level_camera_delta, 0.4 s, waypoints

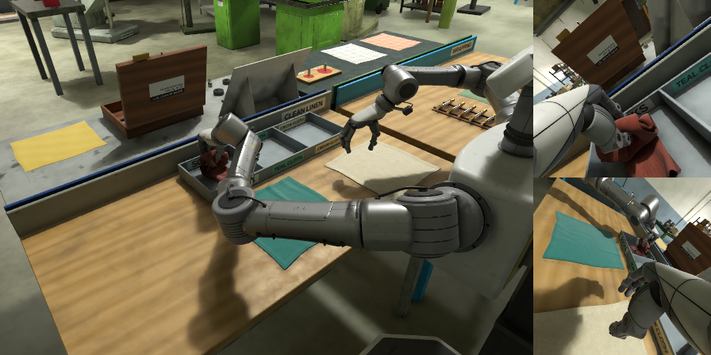R 298 642 1076, 0 100 0, -100 0 -5, 59, tips 12 13 134, 25 88 136, 7 88 135, -12 89 131. L -196 690 1106, -15 97 18, 62 23 -75, 9, tips 15 -31 135, 25 -56 136, 7 -56 137, -12 -53 132. Base. Camera 755, -1 58 82, 100 1 0

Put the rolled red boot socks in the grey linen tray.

R500500500500500500499t500500500i500500500m500500500r500500500 L509504489511500510491t502482495i497510496m499507497r500502499 B500500500
